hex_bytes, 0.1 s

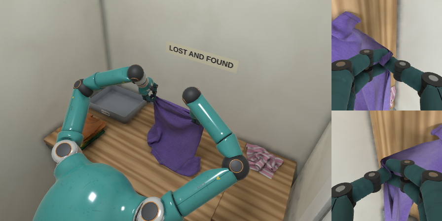R 195 761 900, 32 83 45, -48 56 -68, 0, tips 0 -3 141, 12 7 144, -12 7 145. L -33 767 1065, 32 83 46, 48 -56 67, 0, tips 0 5 142, 12 -6 144, -12 -8 146. Base. Camera 1885, 2 63 78, 100 -4 0

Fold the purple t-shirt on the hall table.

8037B47508447F4803FFF80080080080080080080080080080585473D7C57FE7FFFFB800800800800800800800800800800800800
